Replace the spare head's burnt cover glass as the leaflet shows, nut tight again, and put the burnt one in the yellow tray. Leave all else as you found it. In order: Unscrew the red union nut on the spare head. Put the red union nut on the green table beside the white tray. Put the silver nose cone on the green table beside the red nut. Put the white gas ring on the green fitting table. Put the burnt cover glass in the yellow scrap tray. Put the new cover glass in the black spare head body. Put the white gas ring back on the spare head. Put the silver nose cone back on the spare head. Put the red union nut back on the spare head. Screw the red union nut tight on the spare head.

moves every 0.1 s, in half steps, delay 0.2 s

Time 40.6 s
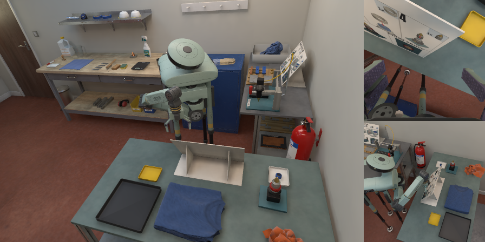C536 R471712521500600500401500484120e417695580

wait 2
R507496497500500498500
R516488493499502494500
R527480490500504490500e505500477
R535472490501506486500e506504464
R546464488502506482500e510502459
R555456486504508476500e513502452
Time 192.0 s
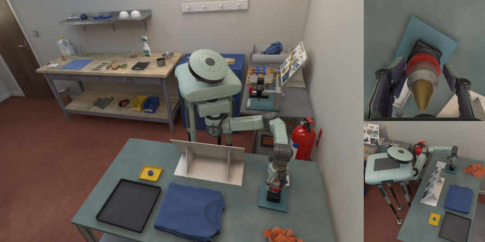C536 R592753440500600499401500483070e609715526

R502458500
R502430500
R501414502
R505408512
R513420524
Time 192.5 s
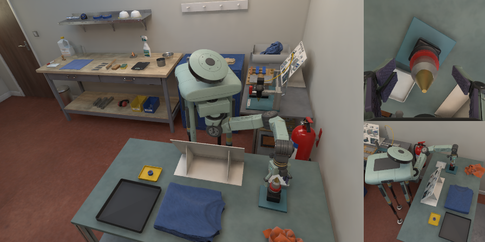C536 R593746440500600499401500483099e607712525

R533442545
R551466563e513482557
R559482573
R557486573
R547490560
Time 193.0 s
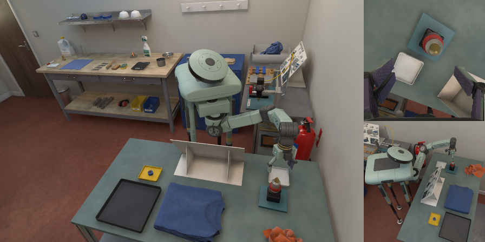C536 R599728449500600499401500483100e606704531

R535494545
R519496525
R508498510
hold
hold
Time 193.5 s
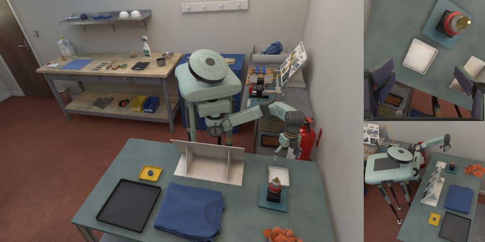C536 R610725463500600499401500483100e610704544

hold
hold
hold
hold
hold
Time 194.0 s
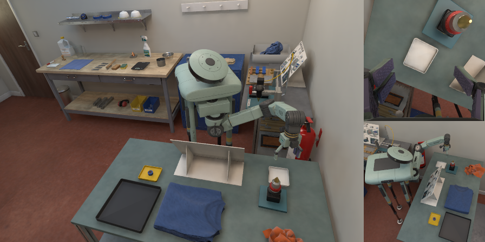C536 R610725463500600499401500483100e609704544

hold
hold
hold
hold
hold
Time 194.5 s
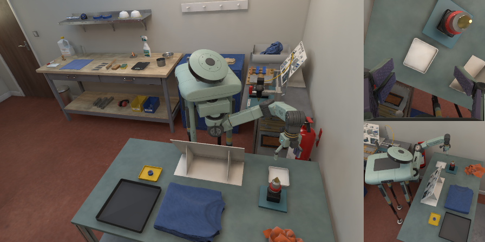C536 R610725463500600499401500483100e609704544

done
